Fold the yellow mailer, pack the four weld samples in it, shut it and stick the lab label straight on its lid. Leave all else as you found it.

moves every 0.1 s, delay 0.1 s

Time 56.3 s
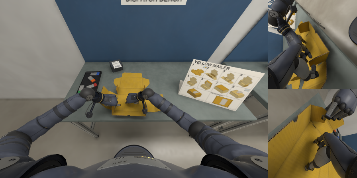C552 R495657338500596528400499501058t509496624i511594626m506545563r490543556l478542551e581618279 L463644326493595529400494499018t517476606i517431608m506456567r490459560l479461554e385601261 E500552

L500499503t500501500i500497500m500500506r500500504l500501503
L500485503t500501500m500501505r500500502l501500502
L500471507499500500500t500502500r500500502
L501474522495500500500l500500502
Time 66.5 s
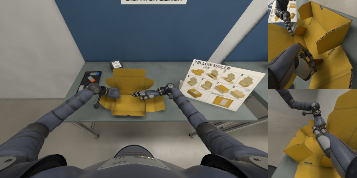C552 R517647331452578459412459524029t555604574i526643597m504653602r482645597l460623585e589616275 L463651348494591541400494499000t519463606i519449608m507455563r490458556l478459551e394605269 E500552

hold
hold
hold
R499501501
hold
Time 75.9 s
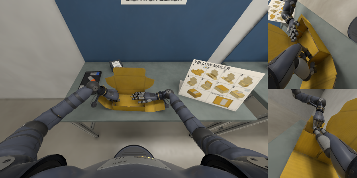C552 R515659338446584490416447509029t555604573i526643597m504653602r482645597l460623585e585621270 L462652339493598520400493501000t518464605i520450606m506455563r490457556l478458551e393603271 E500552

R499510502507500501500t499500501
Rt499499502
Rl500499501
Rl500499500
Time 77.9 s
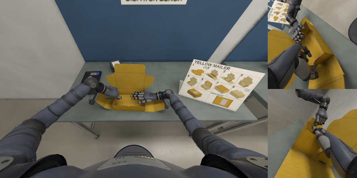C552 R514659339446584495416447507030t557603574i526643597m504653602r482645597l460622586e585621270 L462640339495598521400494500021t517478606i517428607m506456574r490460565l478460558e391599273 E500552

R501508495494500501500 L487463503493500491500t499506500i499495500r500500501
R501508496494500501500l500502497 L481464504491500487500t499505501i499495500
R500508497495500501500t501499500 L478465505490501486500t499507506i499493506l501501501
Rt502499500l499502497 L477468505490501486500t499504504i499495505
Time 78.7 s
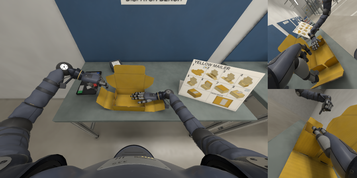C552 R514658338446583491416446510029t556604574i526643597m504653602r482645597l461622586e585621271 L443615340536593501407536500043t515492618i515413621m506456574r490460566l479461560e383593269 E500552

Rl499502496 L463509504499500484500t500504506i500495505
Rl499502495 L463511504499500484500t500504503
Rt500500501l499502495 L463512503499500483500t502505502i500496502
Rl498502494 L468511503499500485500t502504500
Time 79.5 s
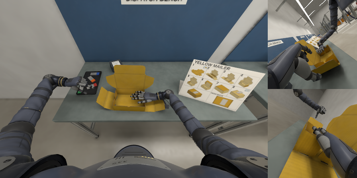C552 R514659338446583491416446510029t555604574i526643597m504653602r482645597l459625579e585621270 L423619340565576501424565499054t515500624i515406626m506456574r490460566l479461560e385597267 E500552

Rl500501500
Rl500500502
Lt500501501i500499500m500500502
Rl501499503 Lt500504500i502495500m499499515r500501505l500500502
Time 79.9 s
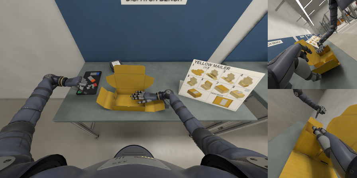C552 R514659338446583491416446510029t556604574i526643597m504653602r482645597l459626579e585621270 L423619340564576501424564499055t515501624i515406626m506456575r490460566l479461560e385597267 E500552

Rt500499501l501499503 Lt500508499i504491499m498484536r499495532l501503517
Rl501498503 Lt500509499i505491499m498453546r496467552l498486541
Lt500508499i504493499m499442533r498439546l493452544
Rt501500501l500499502 Lm500455512r500445523l492438524
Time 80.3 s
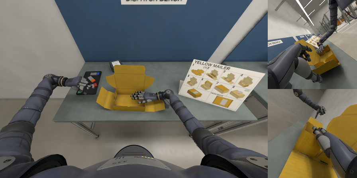C552 R514659338446583490416446510029t554604574i526643597m504653602r482645597l460624582e585621270 L423619340564577500423564499091t515511623i520395624m504415625r489429620l477446603e385597267 E500552

Rt500500501l500499502 Lm500479501r499471503l494454502
Rt501499501 Lm500493499r500486498l499479494
Rt502499500l500498503 Ll500491495
Rt502499500
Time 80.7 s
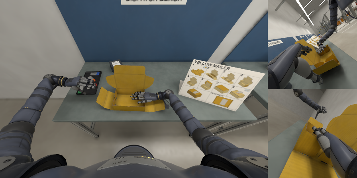C552 R514659338446583491416446510029t555604575i526643597m504653602r482645597l460624584e585621270 L423619340564577500423564499096t515512623i521396625m504394625r488395622l472398604e385597267 E500552

Rl500498503
hold
hold
hold
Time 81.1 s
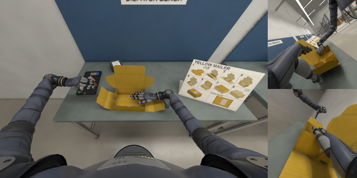C552 R514659338446583491416446510029t556604574i526643597m504653602r482645597l460622587e585621270 L423619340564577500423564499096t515512623i521396625m504394625r488394622l472399604e385597267 E500552

Rl499500500
Lt500498501i500501500m500502500r500502500l500498499
L501516503500501499500i501500500r500501500
Rt501500500l500499500 L501538504500502496500t500497501i500501500m500503500r500502500l500499500
Rl501496503 L502551506500502495500
Rl500500499 L502554506500502495500
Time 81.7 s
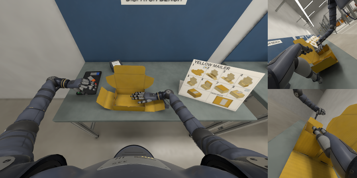C552 R514659338446583490416446510029t556604574i526643597m504653602r482645597l460621587e585621271 L423630341567574499426567501096t515510624i521400626m504396625r488396622l472398603e391601272 E500552

Rt501499500l500501498 L502539504499502496500i500496499
Rl499503497 L502517502
Rt500500501 L500504501500500501500
Rt500500501l500501499 L500501501i500498499
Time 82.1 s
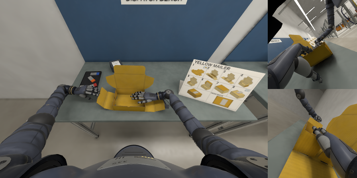C552 R514659338446583491416446510029t556604574i526643597m504653602r482645597l460623585e585621270 L424642342571570498430571502096t515509624i521397625m504397625r488396622l472398604e397601279 E500552

hold
R501507499l500500501 L501501502
R501506500t502499501l500499501
R501505500
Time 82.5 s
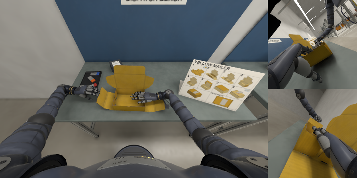C552 R515659338446583490416447510029t556604574i526643597m504653602r482645597l460624584e585621270 L424642342571571498429571502096t515509624i521399626m504397625r488396622l472398604e397601279 E500552

Rt502499500
Rl500500501 Li501496498
Rl500499501
Rt499500501l500500501 Li500495498
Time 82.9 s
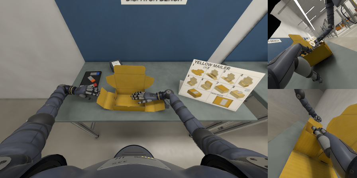C552 R515658338446583490416446510030t557603574i526643597m504653602r482645597l460623585e585621270 L424642342571571498429571502096t515509624i521399626m504397625r488396622l472398604e397601279 E500552

Rt498500501l500500499 Li500495498
Li500495498
Li500495498
Rt499500500 Li500495497
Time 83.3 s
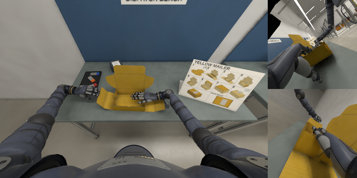C552 R515658338446583490416446510030t555604575i526643597m504653602r482645597l461622587e585621270 L424642342571571498429571502096t515509624i521398625m504397625r488396622l472398604e397601279 E500552

L500499501i500494497
Rt499501500 L497492501500500503500i500494497
Rt499501500l499502497 L493486501500499506500i500497499e484494489
Rt499500500l499502496 L484488501500499508500i500499500e483490492
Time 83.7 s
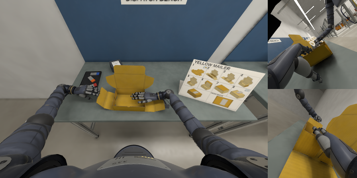C552 R515658338446583490416446510029t555604574i526643597m504653602r482645597l461621588e585621270 L423640342568573498427569502096t515509624i521396625m504397625r488396622l472398604e394600276 E500552

Rt501500500l499502496 L479494501500500508500i500501500
Rl499502496 L485498502500500505500
Rl499503495
Rl499503494
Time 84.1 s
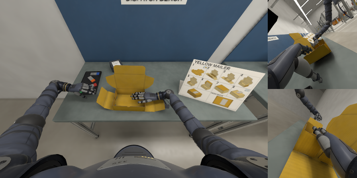C552 R515658338446583490416446510029t556604574i526643597m504653602r482645597l460622587e585621270 L416638342561579498421561501096t515509624i521398625m504397625r488396622l472398603e391597276 E500552

Rl499504493
Rl499504492
Rt500499501l499504492
Rl499504493 L505507501500500501500
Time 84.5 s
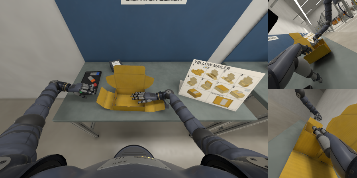C552 R515658338446583490416446510029t556604574i526643597m504653602r482645597l459625583e585621270 L416638342561579499421561501096t515509624i521397625m504397625r488396622l472398603e391597276 E500552

Rl499503493 L513518499500500503500
Rt500500501l499503493 L521520498500501501500t500497501i500503501m500501500r500502500l500501501
Rt499500501l499503493 L528512499500500497500t500492502i500506502m500503501
Rt500500501l499502494 L530504500500500493500t500498501i500502501m500501501
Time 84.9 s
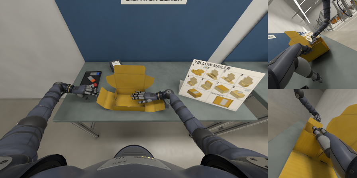C552 R515658338446583490416446510030t556604575i526643597m504653602r482645597l459628578e585621270 L423644341561580498421561502094t515507625i521399625m504397625r488397622l472398604e393602274 E500552

Rl500502495 L528500500500500489500t500495501i500503500m500501500
Rl500501496 L528498500499500487500t500487502i500507501m500503500r500504500l500502501
Rt501500500l500501496 L530498500499500487500t501471502i500514502m500508500
Rl500501497 L532499500499500489500t501473500i500513501r500505500l500503501e512511498
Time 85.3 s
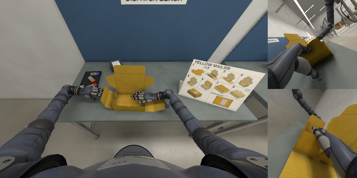C552 R515658338446583490416446510030t556604575i526643597m504653602r482645597l459629577e585621270 L434643341571570498430571502083t515500626i521404627m504400626r488399622l473401605e398606274 E500552

Rt501500499l500500497 L533498500500500491500t501472497i500514500m500508500r499504500
Rt501500500 L533498499500500493500t500489497i500507499r499505500l500502501
Rt499500500l499501496 L530499499500500496500t499514498i500501498m500513500r500515500l499508502
Rl500499500 L522499500500500498500t499520499m500513499l499509502
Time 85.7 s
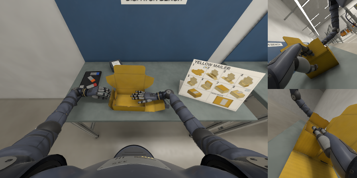C552 R515658338446583490416446510030t558603574i526643597m504653602r482645597l459629575e585621270 L450641340581559498441581502037t516468625i521421627m504410626r487406622l473407608e404612272 E500552

Rl500498503 L510500501
Rt499500500l500497504 Li500499499m500503499l500504500
Rt498501500l500498504 Li500499499m500498500
Rt500500501l500498504
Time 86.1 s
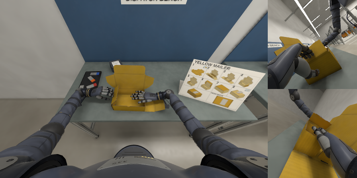C552 R515658338446583490416446510030t556603574i526643597m504653602r482645597l459627577e585621270 L454641340582558498442582502051t515487624i521420625m504422625r488418622l472417610e405613272 E500552

Rl501498504
Rt501499500l501498504 L506497501500500502500t500502500i500498500m500496500r500499500l500498500
Rl501498503 L516491500500500505500m500496501
Rt499500500l500498503 L519491499500500509500t500505500i500496501m500493501r500496500l500495500
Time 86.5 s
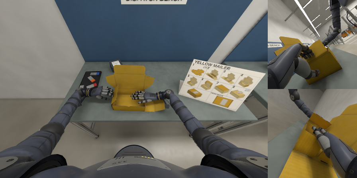C552 R515658338446583490416446510029t555604574i526643597m504653602r482645597l460625581e585621270 L456640341580559498441580502054t515488624i521418625m504419625r488418622l472416609e405613270 E500552

R501506499498499500500l500498503 L515495499500500513500t500504500m500493501
Rl500498503 L511498500500500514500t500504500i500497500m500493500r500496500l500497500
R500506499t499500501l500498503 L507500501501500514500
Rl500498503 L506501501501500515500e489490502
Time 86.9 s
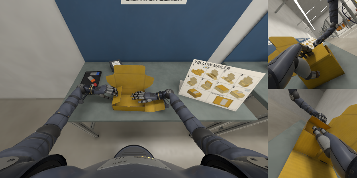C552 R515658338446583490416447509029t555604574i526643597m504653602r482645597l460623585e585621271 L462638340568574498426568502065t515492624i521414625m504411625r488414622l472411609e401611269 E500552

Rl500498503 L506502501500500515500e489489503
Rt500500501l500499502 L506504501501500514500t500499500i500501500m500503500
Rt501500500l500500501 L506504501502499514500m500504500r500501500
Rt502499500 L505505501504499514500t500498500i500502500m500505500r500502500l500502500
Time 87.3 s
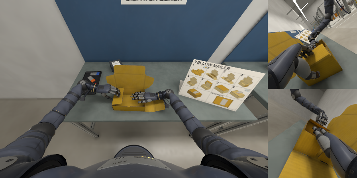C552 R515658338446583490416447509029t555604575i526643597m504653602r482645597l460622587e585621271 L463640340550587499413550503065t515492624i521414625m504411625r488413622l472411609e397607270 E500552

Rt502499500 L504506502505499514500t500497500i500502500m499500500
Rl500500499 L503506503506499513500t501487499i500507500m500503500r500504500l500504500
Rt501500500 L503506503508499512500t502473496i500515499m500506499
L503507502509499512500t502473495i500516498m500508499r500504500l500503500
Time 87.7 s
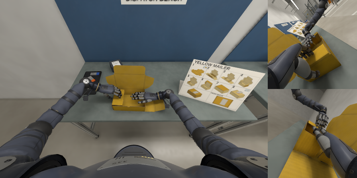C552 R515658338446583490416447509030t556604574i526643597m504653602r482645597l460621588e585621271 L464642341531595507405530504053t515484624i521418625m504414625r488417622l472415610e395605271 E500552

L502507502509499511500i499513498m500507499r500505500l500504500
Rl500502497 L503506502510498509500t499490498i500509499m500507500r500506500l500505500
Rt500499501l499503496 L504507503512498508500t498500501i500503501m500503501r500508500l500508500
Rl499503495 L503508502512498508500i500501501
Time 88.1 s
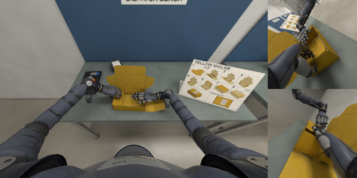C552 R515658338446584490416447509029t557604574i526643597m504653602r482645597l461620589e586621271 L464644342515596523401514505029t516470622i521430624m504424624r488423622l472421610e393604269 E500552

Rt500500501l499503495 L502509503512498507500i500501501m500501501r500505500l500505500
Rl499503495 L500510504513498505500t501492498i500505499m500504499r500505500l500504500
Rl499503495 L499511503514499504500t502484496i500509498m500505499
Rt500499500l499503494 L498512504514499503500t502477493i500512497m500506499
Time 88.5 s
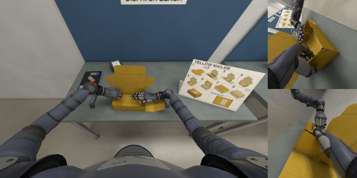C552 R515658338446583490416447509030t556604575i526643597m504653602r482645597l460622587e585621271 L464648344504591541400503504027t515471623i521431625m504427624r488430622l472428610e391606264 E500552

Rt499500500l499503493 L498512504514499501500t502480493m500505499
Rl499504493 L498514506515498501500t502479493i499514497m500506499r500503500l500504500
Rl499504492 L497517508515497501500t503480493i499516496m500505499
Rt499500500l500502495 L497515508512497500500t503481493i499517495m500505499r500504500l500504500
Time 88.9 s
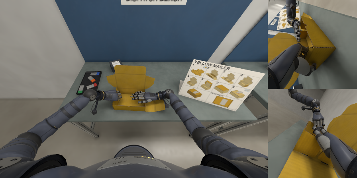C552 R515659338446583489416447510029t555604574i526643597m504653602r482645597l459626580e585621271 L463651346501579561400500501014t514462621i521434624m504434623r488433622l472431610e390608257 E500552

Rl500500498 Lt505481492i500518495m500506499r500504500l501504500
Rt500500501l501499501 Lt505481492i500517495m500506499r500504500l501504500
Rl500499502 Lt506480491
Rt500500501l501499503 Lt506477489i499517494m500506498r500506498l500503500
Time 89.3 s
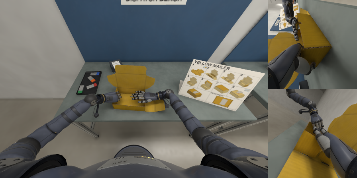C552 R515659338446583489416447510029t555604574i526643597m504653602r482645597l459626577e585621271 L462652347500574567400501500006t514459621i521439624m504437623r488437622l473436610e390609255 E500552

Rt501499501l500499503 Lt506476489i499517494r500506498
Rt502499500l500498503 Lt506478490
Rt500499500l500498503 Lt506481492i499514495m500504499
Lt506485494i498512496m500503499r500504499
